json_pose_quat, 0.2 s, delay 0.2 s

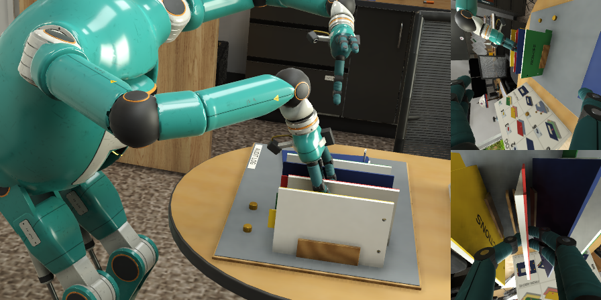R 638 -93 862, 32 25 -91, -24 95 18, 3, tips 0 -10 145, 12 10 146, -12 10 146. L 564 218 995, 33 -80 -50, -20 46 -87, 126, tips 0 90 136, 12 -89 137, -12 -89 137. Base. Camera 971 -1397 1521, -36 84 -40, 91 42 6
{"right": {"position": [0.638, -0.093, 0.862], "rotation": [0.176, -0.103, 0.973, 0.110], "gripper": 0.003, "thumb": [0.000, -0.010, 0.145], "index": [0.012, 0.010, 0.146], "middle": [-0.012, 0.010, 0.146]}, "left": {"position": [0.564, 0.218, 0.995], "rotation": [0.096, -0.171, 0.849, -0.491], "gripper": 0.126, "thumb": [0.000, 0.090, 0.136], "index": [0.012, -0.089, 0.137], "middle": [-0.012, -0.089, 0.137]}, "base": [0.000, 0.000, 0.000]}

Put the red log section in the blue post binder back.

{"right": {"position": [0.638, -0.093, 0.870], "gripper": 0.000, "thumb": [0.000, 0.021, 0.125], "index": [0.012, -0.016, 0.132], "middle": [-0.012, -0.014, 0.133]}}
